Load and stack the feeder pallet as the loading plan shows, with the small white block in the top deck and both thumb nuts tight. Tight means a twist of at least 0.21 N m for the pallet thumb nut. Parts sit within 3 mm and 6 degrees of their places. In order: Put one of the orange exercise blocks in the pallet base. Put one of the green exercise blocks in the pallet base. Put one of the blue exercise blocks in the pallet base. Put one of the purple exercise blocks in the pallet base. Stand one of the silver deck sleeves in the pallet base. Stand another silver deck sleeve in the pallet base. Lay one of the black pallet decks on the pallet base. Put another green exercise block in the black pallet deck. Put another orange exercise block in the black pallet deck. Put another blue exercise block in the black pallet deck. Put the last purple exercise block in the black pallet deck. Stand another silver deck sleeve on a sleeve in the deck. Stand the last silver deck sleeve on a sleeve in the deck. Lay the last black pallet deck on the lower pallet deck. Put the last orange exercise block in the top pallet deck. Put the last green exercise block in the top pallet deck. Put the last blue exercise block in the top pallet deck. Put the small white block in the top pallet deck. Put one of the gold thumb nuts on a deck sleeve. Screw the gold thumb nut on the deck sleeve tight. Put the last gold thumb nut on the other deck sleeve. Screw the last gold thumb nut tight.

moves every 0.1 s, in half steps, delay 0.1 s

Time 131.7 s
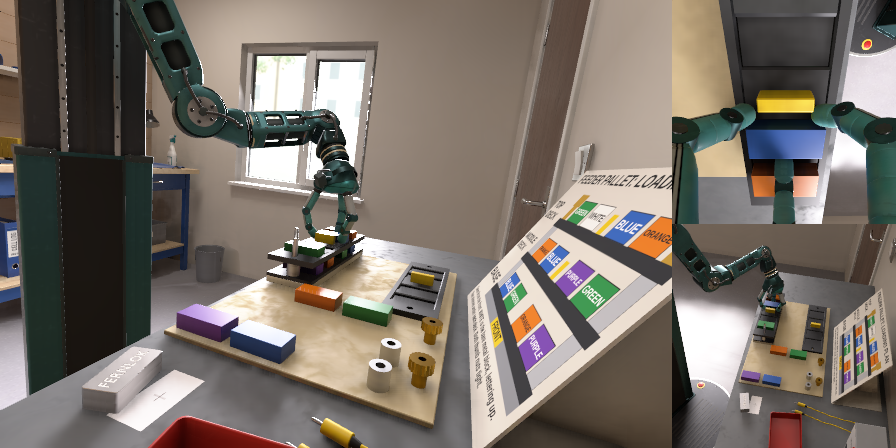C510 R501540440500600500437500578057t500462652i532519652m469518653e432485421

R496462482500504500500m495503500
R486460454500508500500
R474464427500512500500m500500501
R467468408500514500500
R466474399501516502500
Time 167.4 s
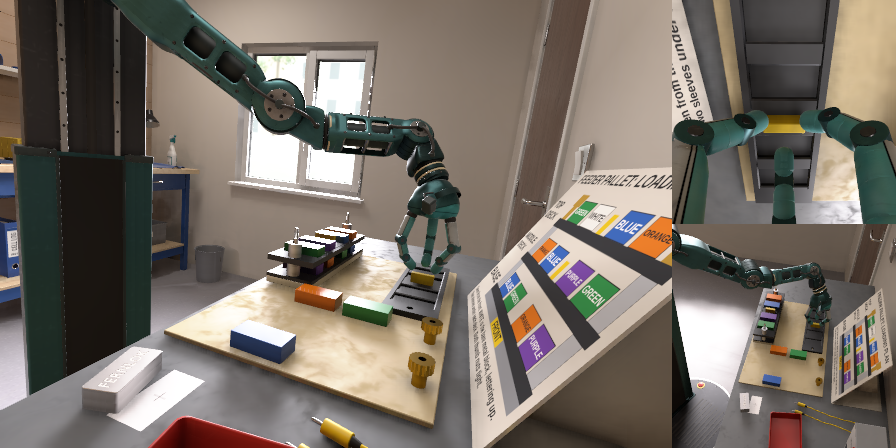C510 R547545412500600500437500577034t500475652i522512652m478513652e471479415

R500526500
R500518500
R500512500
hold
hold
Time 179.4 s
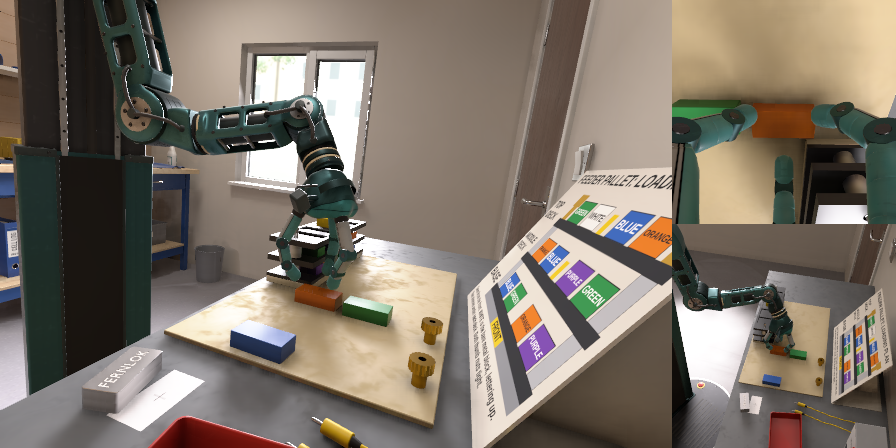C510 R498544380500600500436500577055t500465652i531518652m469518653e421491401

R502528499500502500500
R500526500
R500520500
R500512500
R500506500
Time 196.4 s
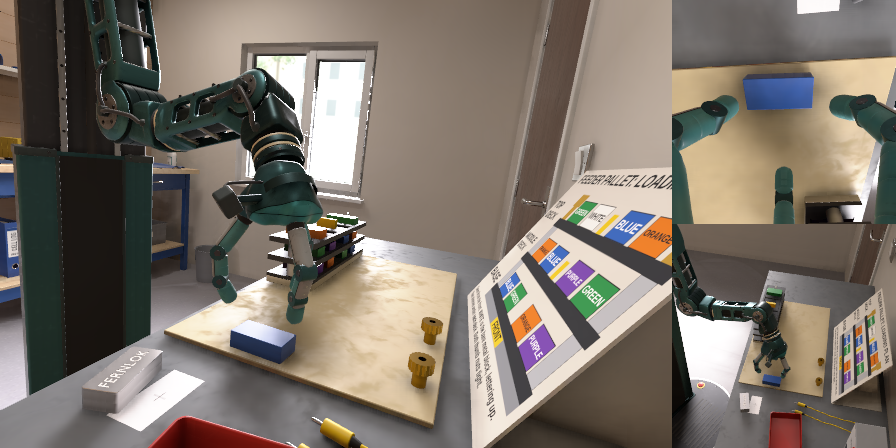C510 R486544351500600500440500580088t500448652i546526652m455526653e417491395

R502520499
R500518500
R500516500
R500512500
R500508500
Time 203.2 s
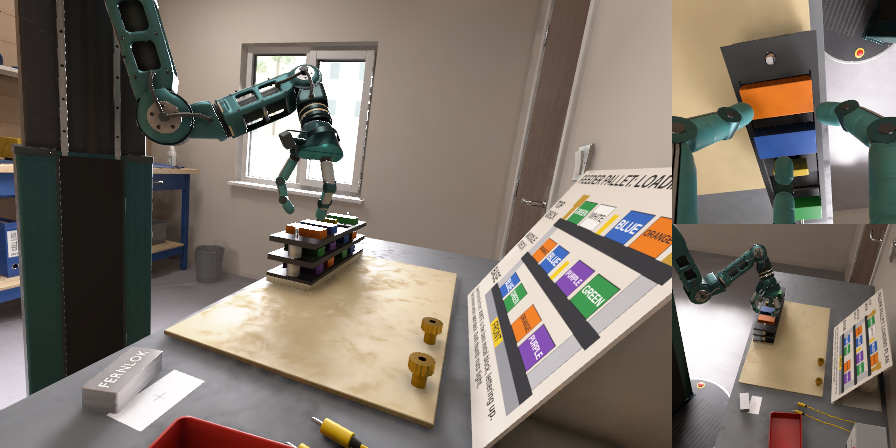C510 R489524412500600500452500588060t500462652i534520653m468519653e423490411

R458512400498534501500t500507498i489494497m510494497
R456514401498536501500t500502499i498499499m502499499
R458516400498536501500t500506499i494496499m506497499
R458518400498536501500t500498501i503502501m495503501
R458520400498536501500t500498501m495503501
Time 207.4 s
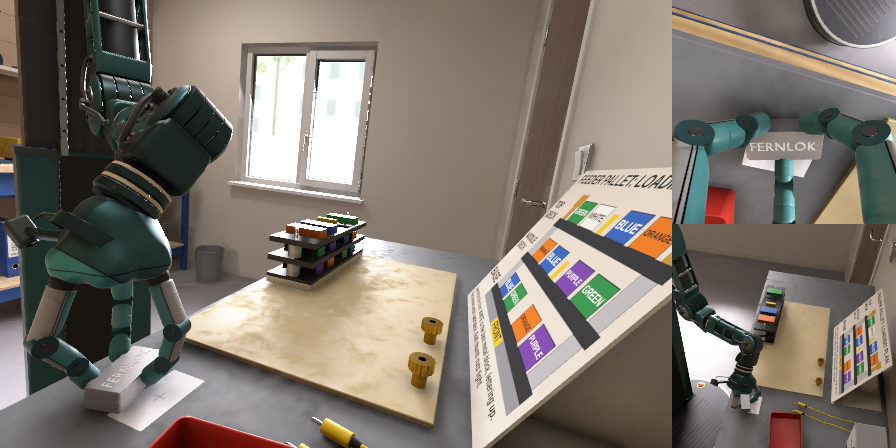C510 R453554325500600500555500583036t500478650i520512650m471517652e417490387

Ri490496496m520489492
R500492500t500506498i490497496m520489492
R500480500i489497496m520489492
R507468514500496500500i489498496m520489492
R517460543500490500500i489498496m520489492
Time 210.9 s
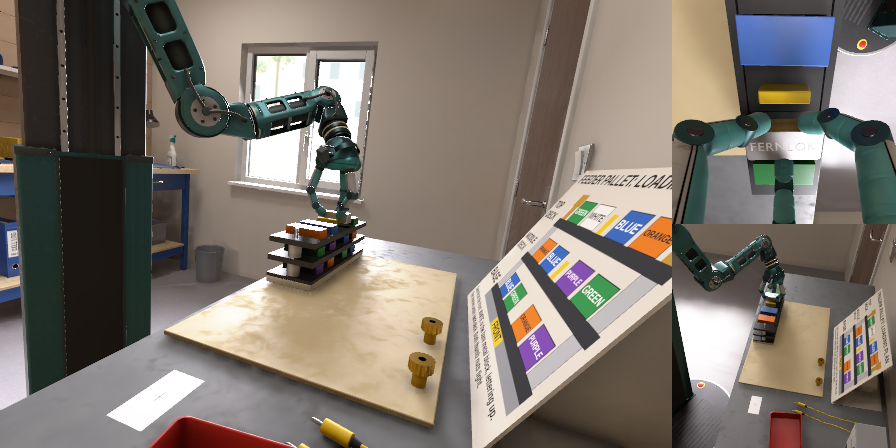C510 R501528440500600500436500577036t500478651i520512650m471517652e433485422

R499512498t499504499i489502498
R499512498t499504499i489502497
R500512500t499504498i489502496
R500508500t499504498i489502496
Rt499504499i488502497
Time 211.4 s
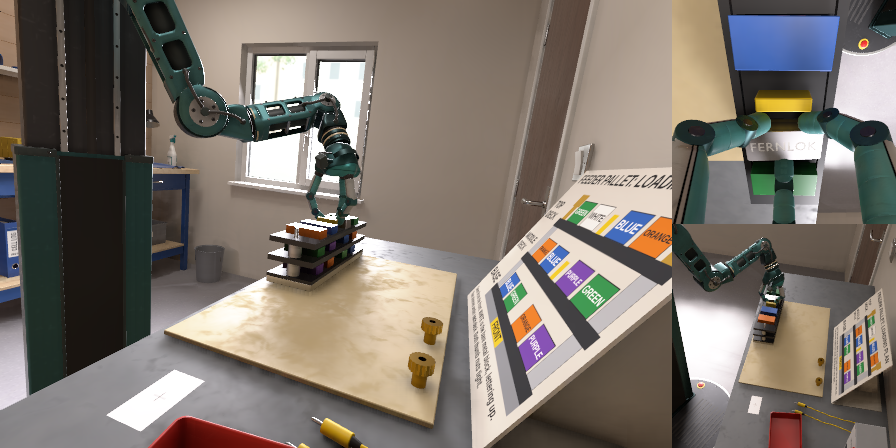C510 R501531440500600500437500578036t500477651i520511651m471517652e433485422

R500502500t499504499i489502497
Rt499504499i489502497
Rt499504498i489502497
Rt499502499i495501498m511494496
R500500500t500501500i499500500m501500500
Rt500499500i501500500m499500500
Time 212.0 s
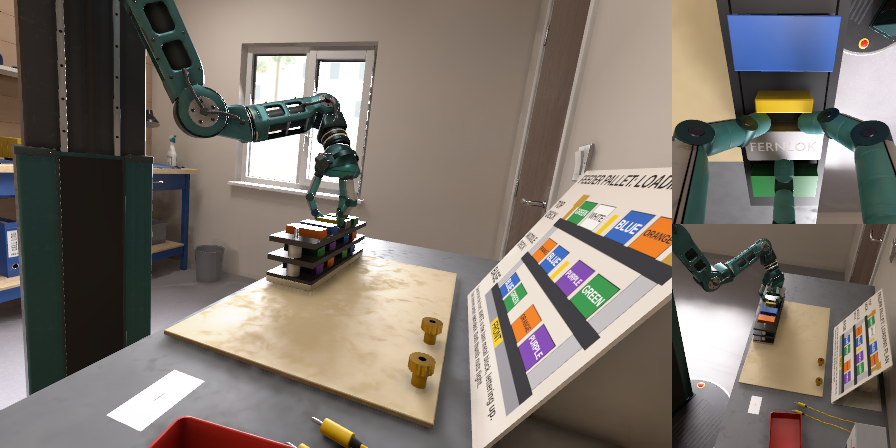C510 R501531440500600500437500578037t500477651i520512651m470517652e433485421

Rt500498500i502501500m499500500
Rt500497500i502501500m499501500
Rt500497500i503502500m498501500
Rt500490501i508505501m495503500
Rt500489501i510506501m495503500
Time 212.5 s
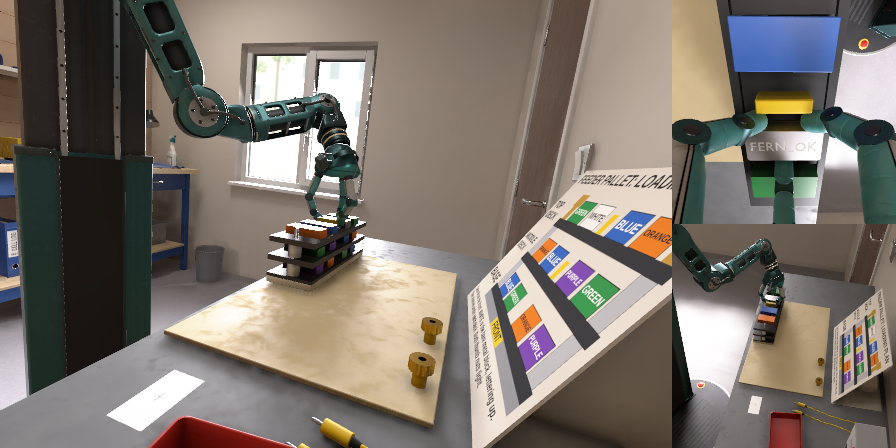C510 R501531440500600500437500578043t500474651i523513651m468518653e433485421

Rt500492501i507504501m494503500
R500494500i503502501m494504500
R502476499m494504500
R504456492500502500500
R509454465m501500500
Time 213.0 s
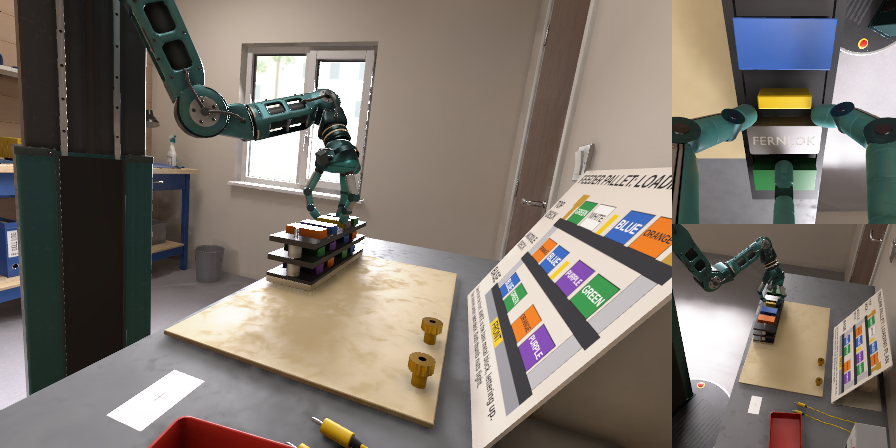C510 R501528439500600500437500578060t500464652i531518652m462522652e433485422

R515466435m504498500
R520482412500498500500m506497500
R525494398500494500500m506497500
R526502393498494501500
R528508393498494501500
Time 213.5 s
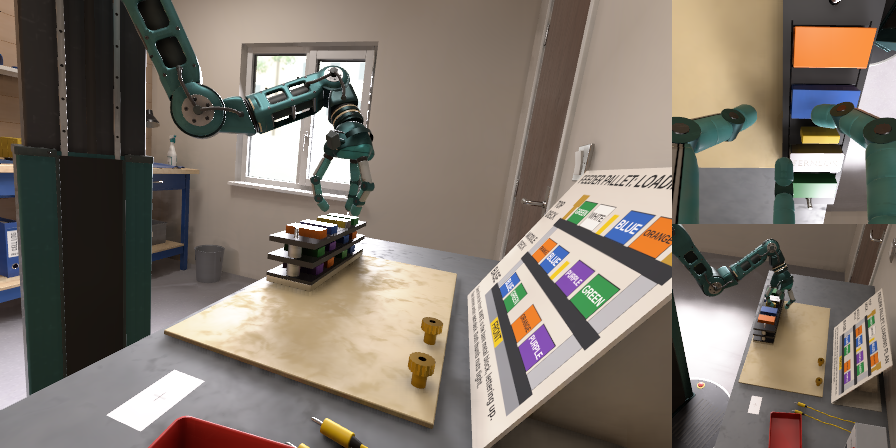C510 R506522418500600500436500576056t500464652i531518652m467519652e435485415

R526512395500494500500
R529514396499494498500
R528516394499494498500
R526516395499494498500
R526516395499492498500
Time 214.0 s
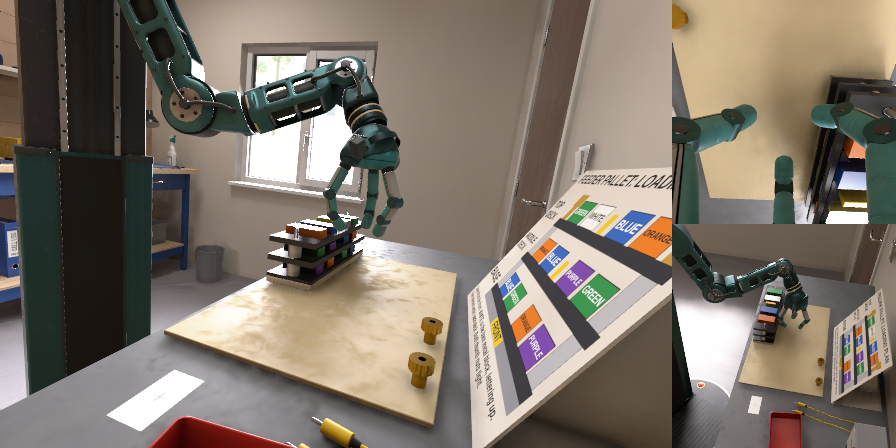C510 R514525390500600501431499573055t500464652i531518652m468518652e438485404

R527518397499494498500
R529518396499494498500
R527518397497494499500
R526518395497494499500
R527518397499496498500
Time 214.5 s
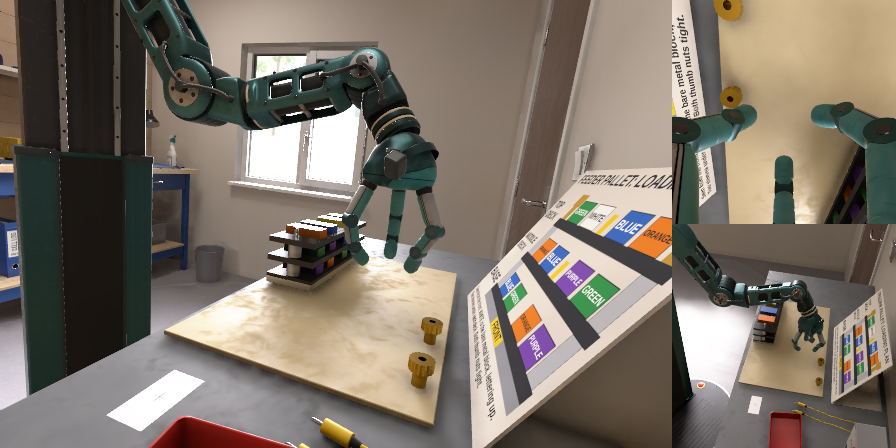C510 R522530361500600500427500568055t500464652i531518652m468518652e445480392

R528518401499496498500
R526516406499496498500
R520512425
R515510448499498498500
R508506476
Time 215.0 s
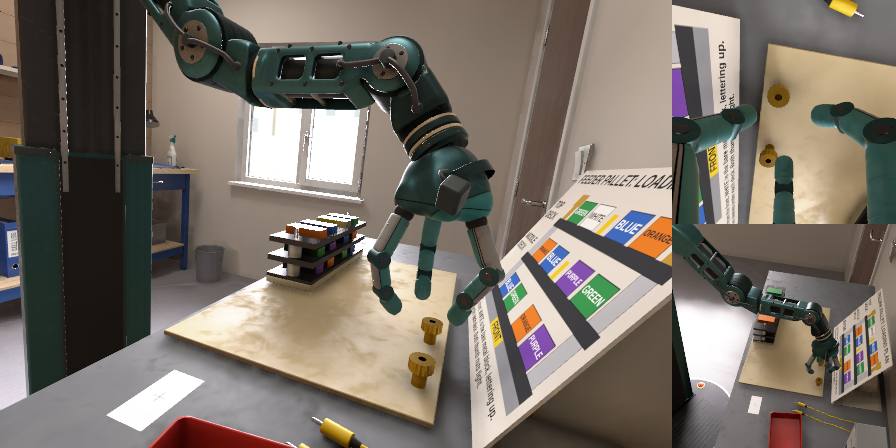C510 R528535337500600501425500566055t500464652i531518652m469518652e456468378

R504500492
R500500500498500501500
hold
R501500502
hold
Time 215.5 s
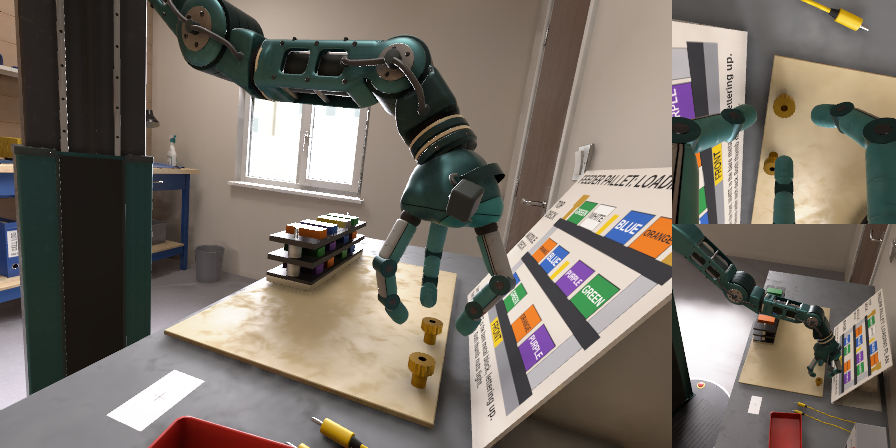C510 R529535335500600500424500565055t500464652i531518652m469518652e458465375

hold
R500504500
R500516500e498516501
R500530500e498534501
R500536500e498542501
R500528500e498530501
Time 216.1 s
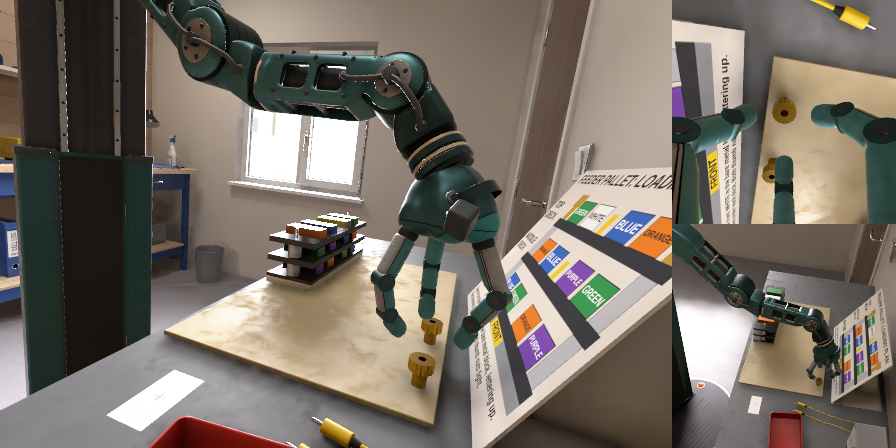C510 R529540335500600500424500565055t500464652i531518652m469518652e458468375

R500514500e498514501
hold
hold
hold
hold
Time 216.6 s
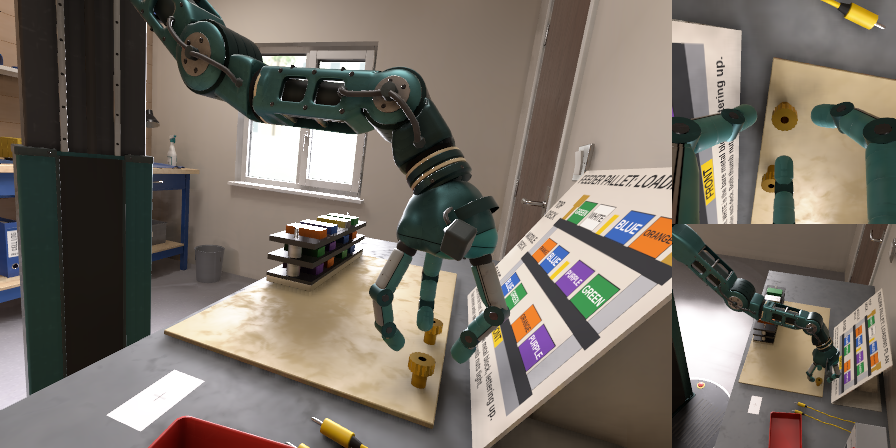C510 R529543335500600500424500565055t500464652i531518652m469518652e458472375

R500508500t500502500i498499500m502499500
R500516500t500505500i496498500m507496500
R500518500m508495500
R500518500t500505500i496498500m504498500
R500518500t500505500i496498500m504498500
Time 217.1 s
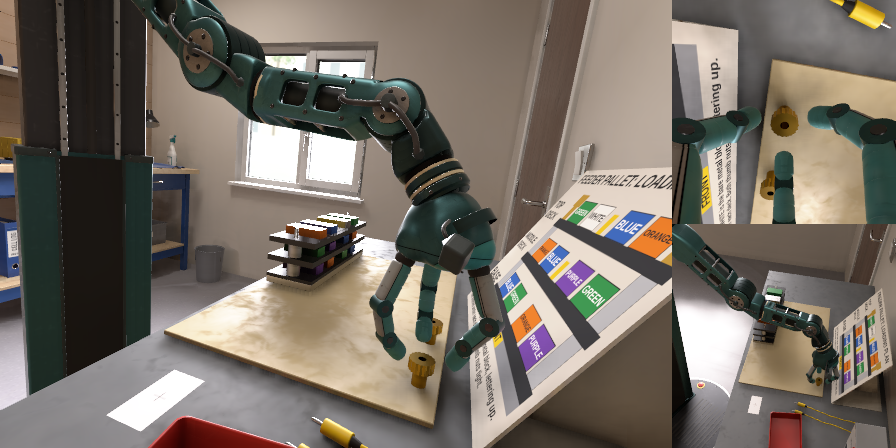C510 R529546335500600500424500565045t500469652i528516652m475515652e459471375

R500518500i496498500
R500516500t500501499i498499499
R500512500t500506498i492496497m508495497
Rt500501500i499499500m501499500
Rt500505499i494496498m506497498
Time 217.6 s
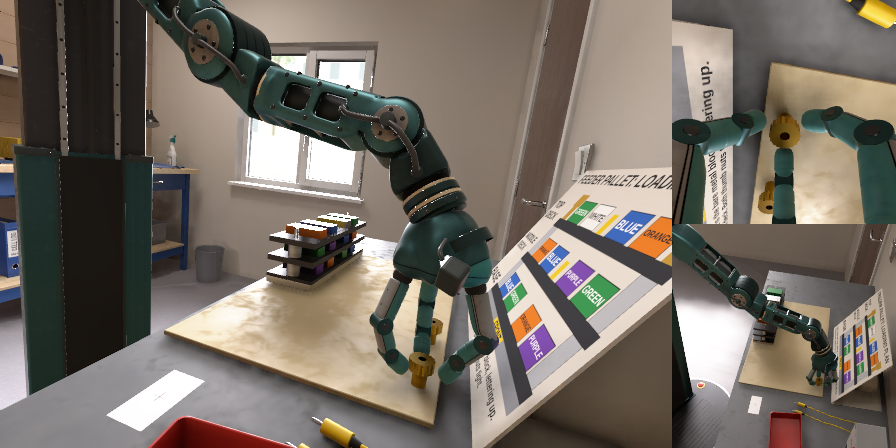C510 R529550335500600500424500565032t500475651i521512651m480512651e460469374

Rt500498502i502501502m496502502
Rt500498501
Rt500500501i501501501m500500501
R500502500t500505500i497498500m504498500
Rt500505500i496498500
Rt500505500m504498500
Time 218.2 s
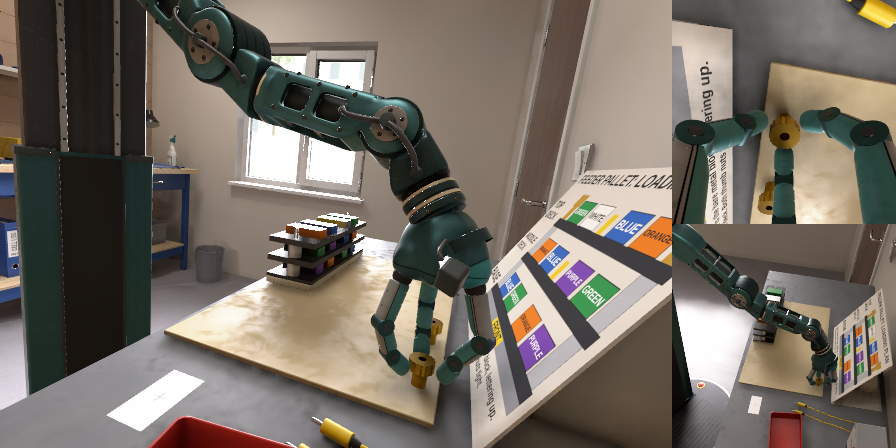C510 R529550335500600500424500565031t500476652i521512652m480512652e461469374

R500500500t500505500i496498500m504498500
Rt500501500i499500500m501500500
Rt500504498i494497497m506497497
Rt500508496i489494494m511494494
R500500500t500510495i486492493m514492493
R502488499m513493493
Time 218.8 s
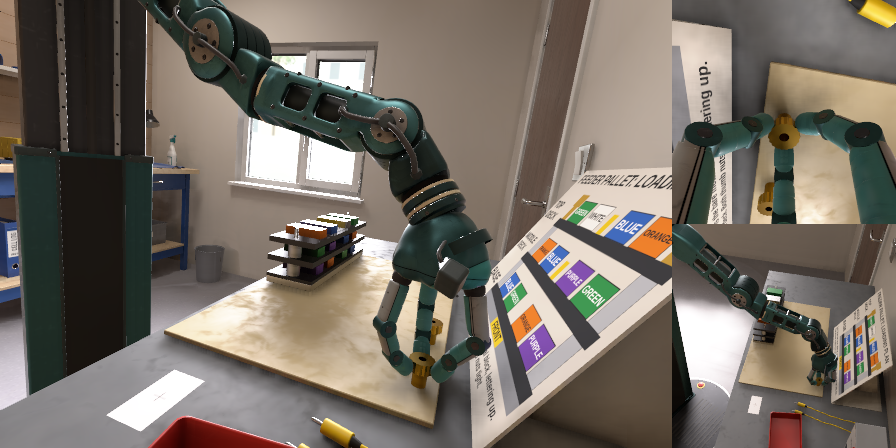C510 R529550335500600500424500565022t500481652i517510652m483510652e461469374

R499476503500498500500i488493494
R486470520500496500500m512493494
R474468539500492500500
R463466556500490500500
R455462569500486500500
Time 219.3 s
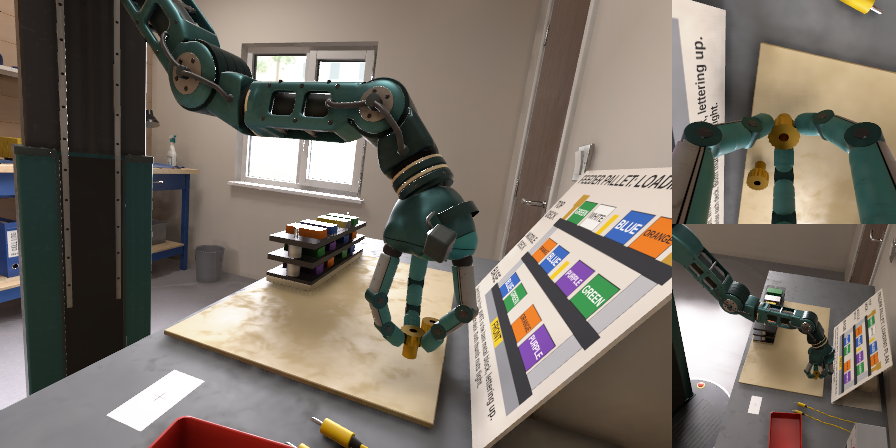C510 R526543340500600500422500562022t500481652i517510652m484509652e454478379

R448460582500484500500
R444460586501484502500
R442464588503482501500
R444464588503482501500
R444466588501482502500
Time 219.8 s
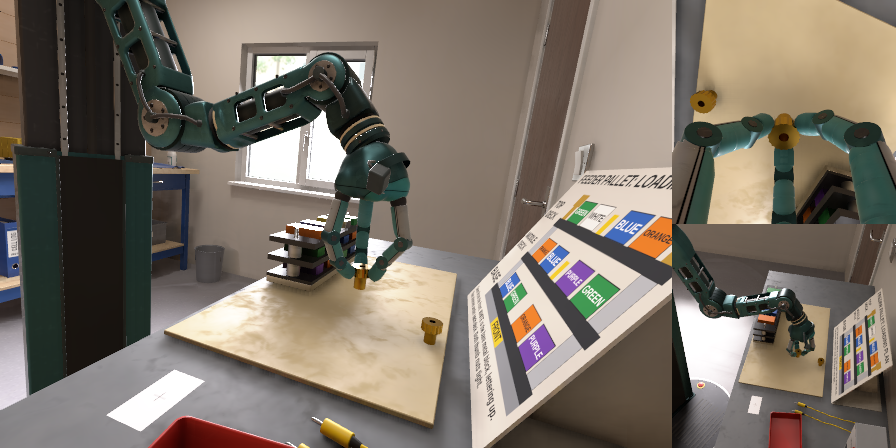C510 R511533363501600500413501550022t500481652i517510652m484509652e436492391

R444468588501482502500
R442468588501482504500
R442470588501482504500
R445474585503484501500
R450478579503486501500
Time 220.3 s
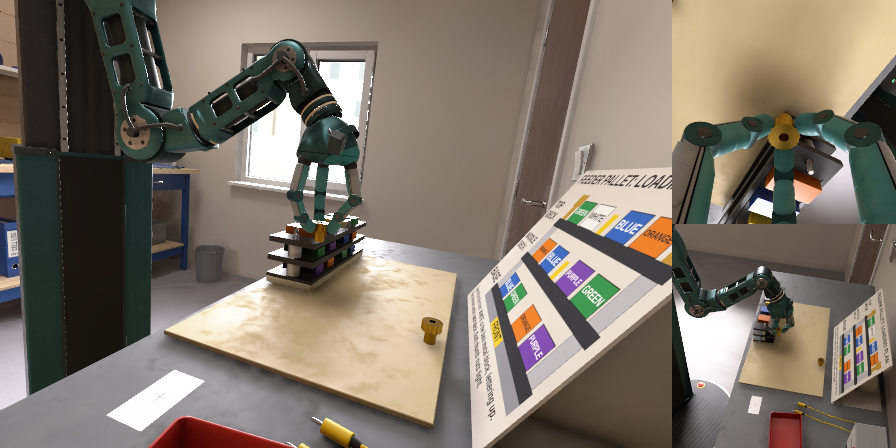C510 R495524386501600499406501535022t500481652i517510652m484509652e422498400

R456486569501486502500
R468494552501488502500
R481498530
R494500513503498501500
hold
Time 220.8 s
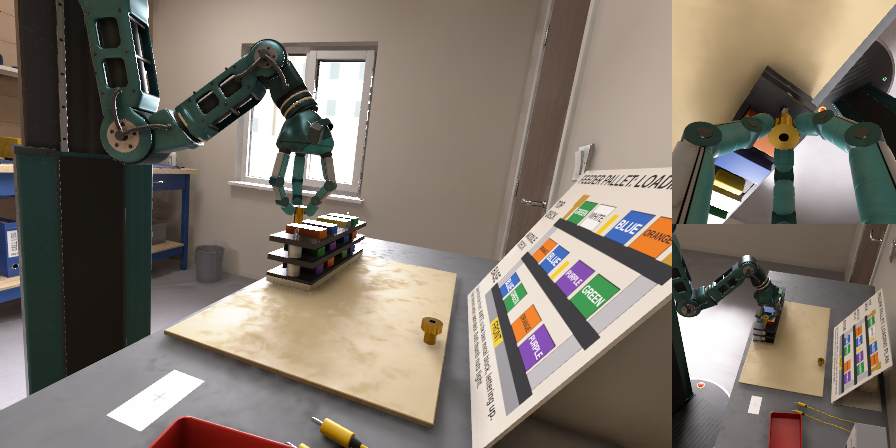C510 R486521400500600500403500526022t500481652i517510652m484509652e413499404

hold
hold
R498502501
R498506501
R498508501
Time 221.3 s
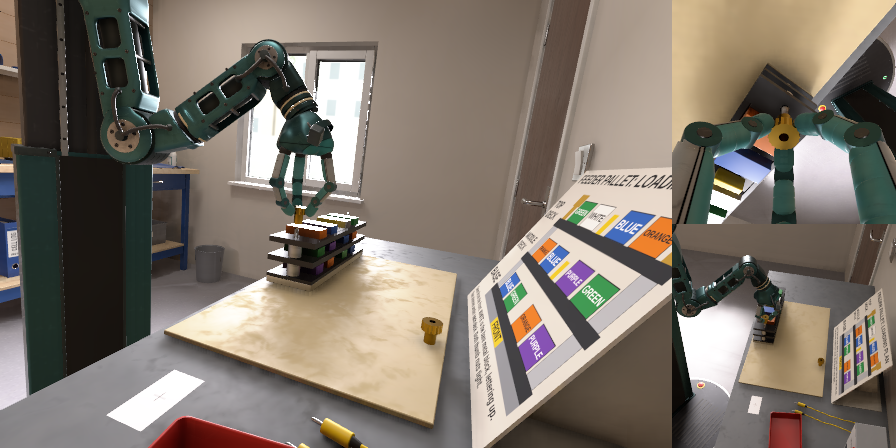C510 R486522400500600500403500526022t500481652i517510652m484509652e413499404

R500510500
R500512500
R499512498t500510495i489492494m511492494
R499510498i489492494m511492494
R500510500i489492494m511492494
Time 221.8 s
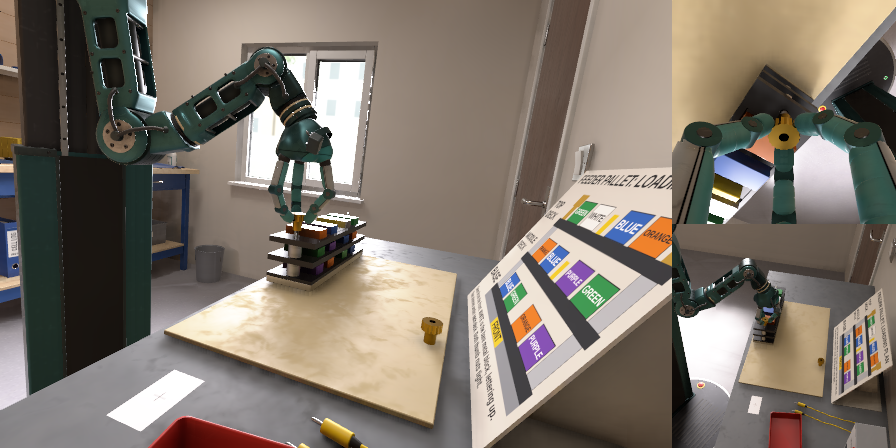C510 R486525400500600500403500526022t500481652i517510652m484509652e411500404

R500510500i489492494m511492494
R500510500i489492495m511492494
R500508500i489492495m511492494
Ri489492495m511492494
Ri489492494m511492494
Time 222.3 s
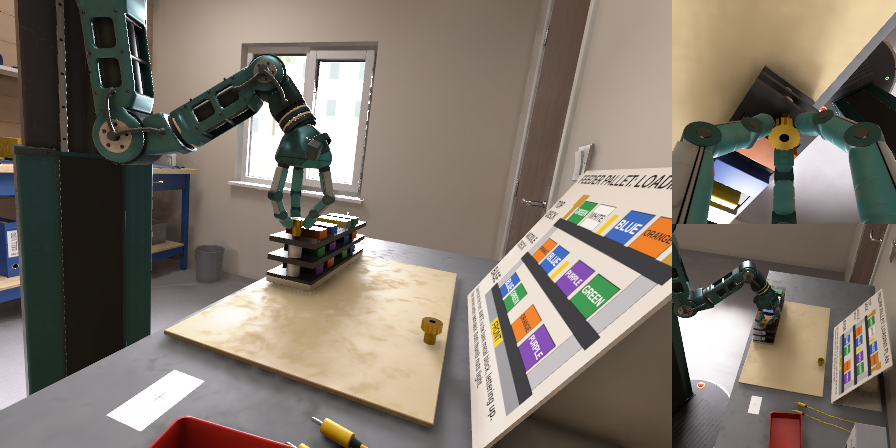C510 R486527400500600500403500526022t500481651i517510652m484509652e410500404

Ri489492494m511492494
Ri489492494m511492494
R502502499500510500500i489492494m511492494
R502502499500524500500i489492494m511492494
R500502500500552500500i489492495m511492494
R500502500500584500500i489492495m511492494
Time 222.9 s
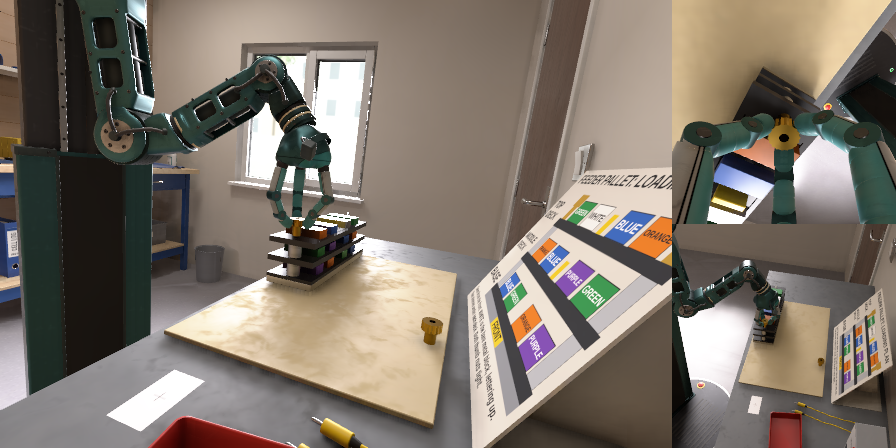C510 R486527400500600500408500538022t500481652i517510652m484509652e410500404

R502502499500600500500i490492495m511492494
R502502499498604501500i490492494m511492494
R502502499498574501500i489492494m511491494
Ri489492494m511491494
R500500500500506500500i489492494m511491494
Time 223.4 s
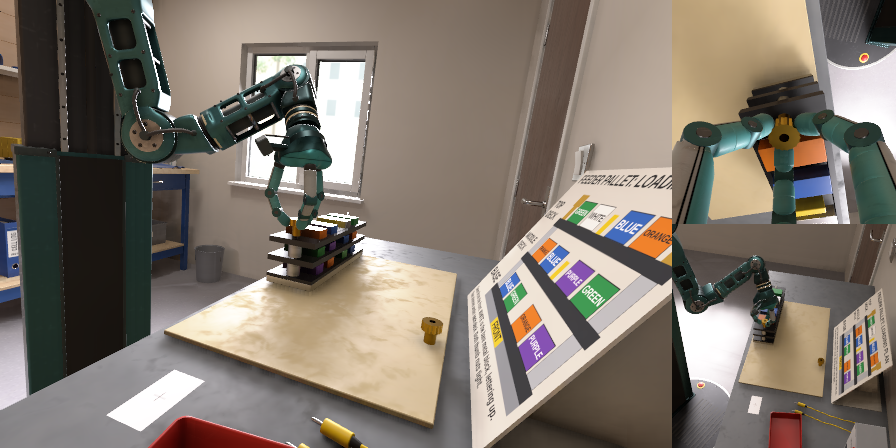C510 R486527400501600500460500592022t500481651i517510652m484509652e419498407

Ri489492494m511491494
R502502499t500509496i490493495m510492494
Rt500504499i496497498m505496498
Rt500499500i500500501m499500500
Rt500499500i501500500
Rt500498500i501501500m498501500
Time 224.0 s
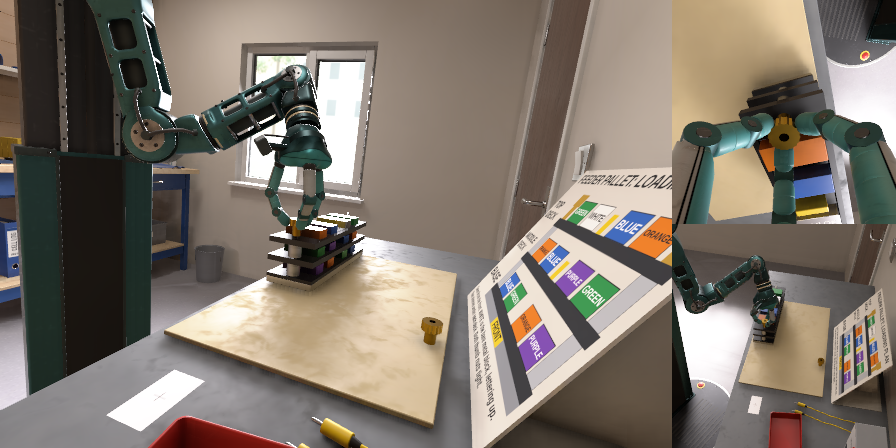C510 R486527400501600500460500592024t500480652i518511652m483510652e420498407

Rt500498500i502501499m498501500
Rt500496500i503502500m497502500
Rt500495500i504503500m495503500
hold
Rt500497500
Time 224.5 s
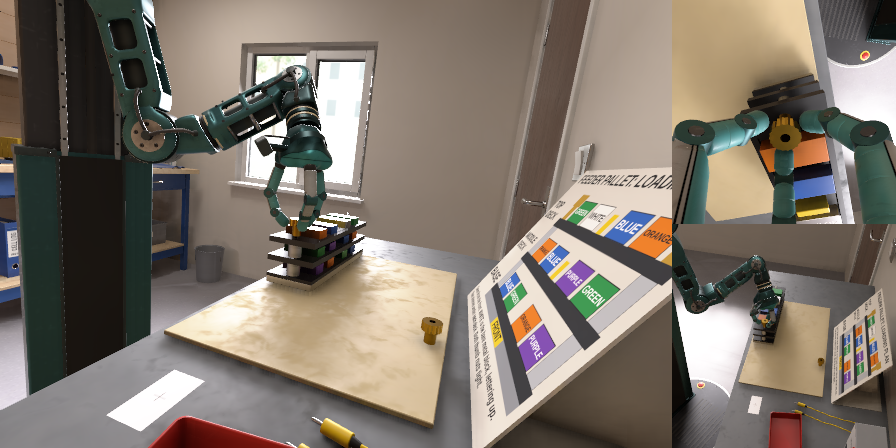C510 R486528400501600500460500592034t500475652i522513652m479512652e420498407

hold
R498500501501468502500
R498500501501424502500
R499500498500400500500
R497500499499396498500
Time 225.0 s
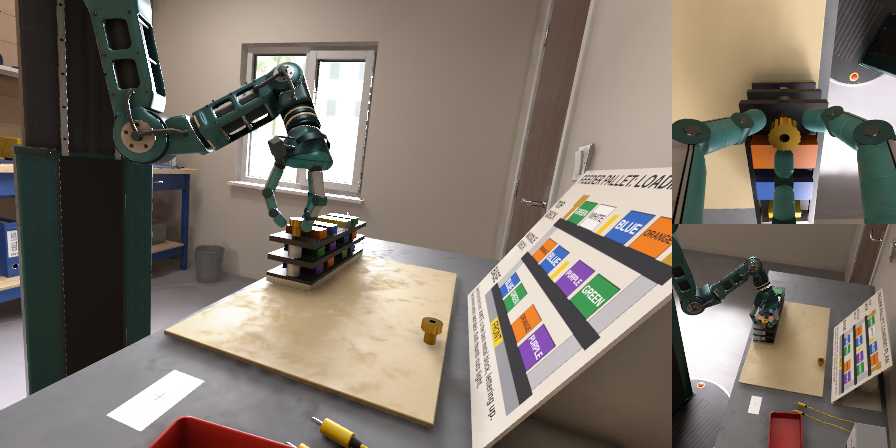C510 R486528400499600500430499572038t500473652i524514652m477513652e416499406

R488498515501426497500
R476496534501470497500
R481498524
R495500498501500502500t500503500
R499500479t500505499
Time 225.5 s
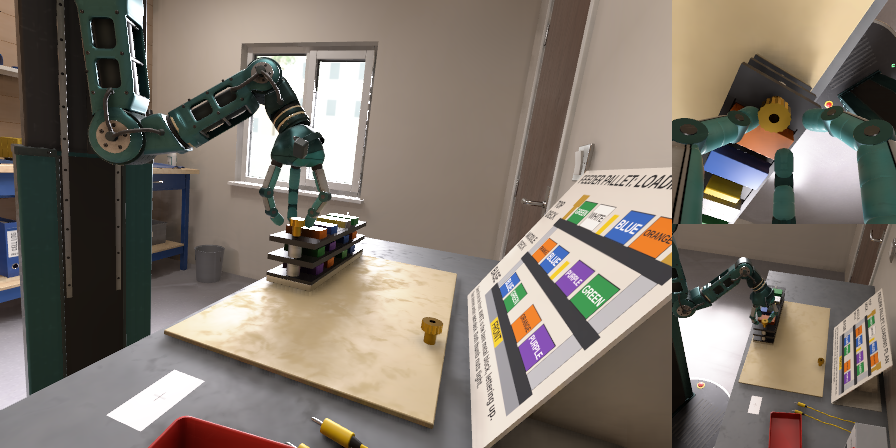C510 R483527404501600500406501535040t500469653i524514652m477513652e407500404

R492500471t500505499
R482500473t500505499
R474502480
R485502476t500507498
R509500467t500508498
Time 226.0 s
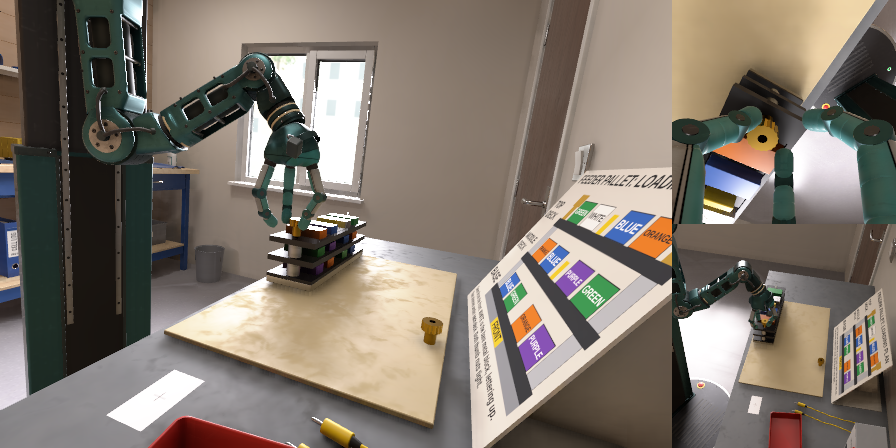C510 R481527398500600500406500535040t500470654i524514652m477513652e405500404

R524500479
R525500504t500499500
R526500514t500497500m501500500
R533500509m502499500
R533500497t500498501
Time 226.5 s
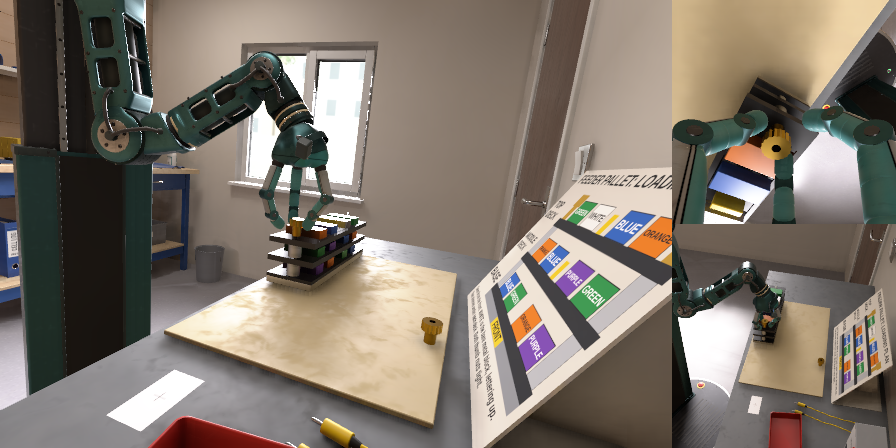C510 R485527397500600500406500535040t500474652i524514652m473516653e410500403

R529500486m505497499
R523500500m506496499
R520500527m508496498
R505500532
R487500517m500500499
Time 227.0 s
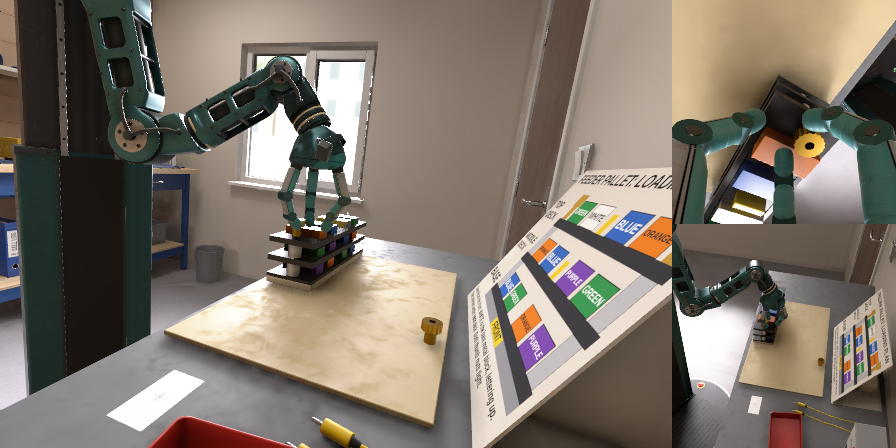C510 R492527400500600500406500535037t500473653i524514652m478513652e416499404

R476500515m498501500
R474500522
R485500529i496498500
R497500533i495497499
R487500522i493496499
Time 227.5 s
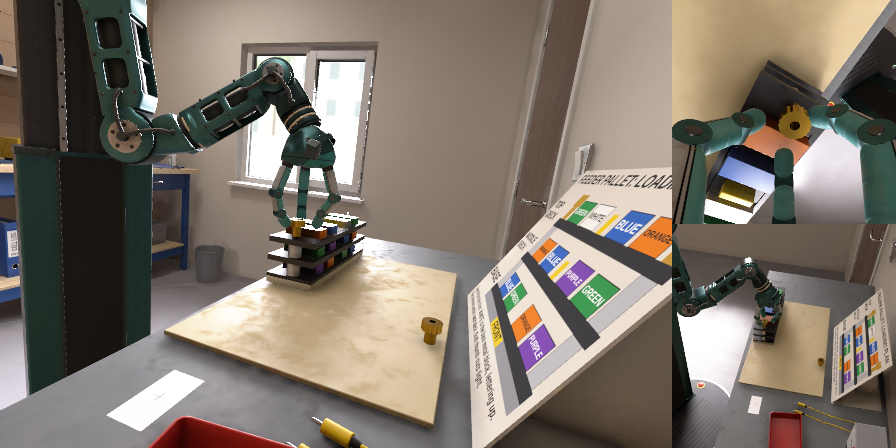C510 R487527404500600500406500535041t500473653i529517654m477513652e413500405

R465500504i491495498
R468500488
R490500478i500500499
R500502470t500501499i502501500
R492502467t500503499
